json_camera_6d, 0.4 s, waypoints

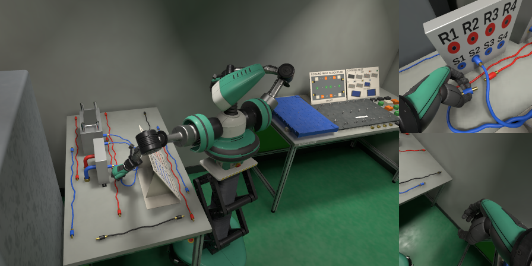R 103 -266 1993, -7 83 56, -56 -50 66, 28, tips 15 25 124, 21 68 125, 4 68 126, -12 69 122, -28 71 109. L -457 249 1730, -7 56 83, 98 -11 15, 11, tips 15 -34 125, 24 -59 125, 7 -62 125, -10 -42 56, -22 -41 51. Base. Camera 2093, 8 -82 -56
{"right": {"position": [0.103, -0.266, 1.993], "rotation": [-0.826, 0.263, -0.499, -0.559, -0.498, 0.663], "gripper": 0.028, "thumb": [0.015, 0.025, 0.124], "index": [0.021, 0.068, 0.125], "middle": [0.004, 0.068, 0.126], "ring": [-0.012, 0.069, 0.122], "little": [-0.028, 0.071, 0.109]}, "left": {"position": [-0.457, 0.249, 1.730], "rotation": [-0.179, -0.822, 0.540, 0.982, -0.113, 0.154], "gripper": 0.011, "thumb": [0.015, -0.034, 0.125], "index": [0.024, -0.059, 0.125], "middle": [0.007, -0.062, 0.125], "ring": [-0.010, -0.042, 0.056], "little": [-0.022, -0.041, 0.051]}, "base": [0.000, 0.000, 0.000]}

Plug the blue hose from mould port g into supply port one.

{"right": {"position": [0.103, -0.266, 1.993], "rotation": [-0.826, 0.263, -0.498, -0.559, -0.499, 0.663], "gripper": 0.028, "thumb": [0.015, 0.025, 0.125], "index": [0.021, 0.068, 0.125], "middle": [0.004, 0.068, 0.126], "ring": [-0.012, 0.069, 0.122], "little": [-0.028, 0.071, 0.109]}, "left": {"position": [-0.450, 0.249, 1.732], "rotation": [0.107, -0.815, 0.570, 0.994, 0.096, -0.050], "gripper": 0.000, "thumb": [0.017, -0.054, 0.118], "index": [0.022, -0.051, 0.122], "middle": [0.006, -0.053, 0.121], "ring": [-0.010, -0.042, 0.056], "little": [-0.022, -0.042, 0.051]}, "base": [0.000, 0.000, 0.000]}
